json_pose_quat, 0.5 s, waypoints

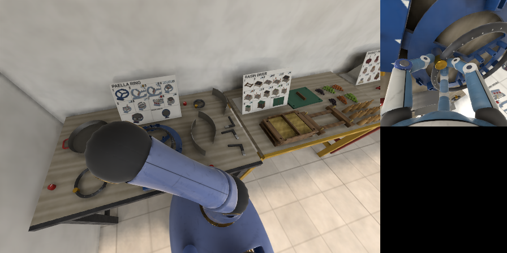R 352 245 72, 35 1 -94, 94 3 35, 17, tips 0 -29 146, 8 8 147, -7 6 147. Base. Camera 11 132 808, 57 -15 -81, -25 -97 0
{"arm": {"position": [0.352, 0.245, 0.072], "rotation": [0.123, 0.685, 0.706, 0.128], "gripper": 0.017, "thumb": [0.000, -0.029, 0.146], "index": [0.008, 0.008, 0.147], "middle": [-0.007, 0.006, 0.147]}, "base": [0.000, 0.000, 0.000]}

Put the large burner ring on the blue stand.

{"arm": {"position": [0.352, 0.245, 0.071], "rotation": [0.126, 0.685, 0.706, 0.131], "gripper": 0.037, "thumb": [0.000, -0.038, 0.146], "index": [0.022, 0.014, 0.146], "middle": [-0.021, 0.013, 0.146]}}
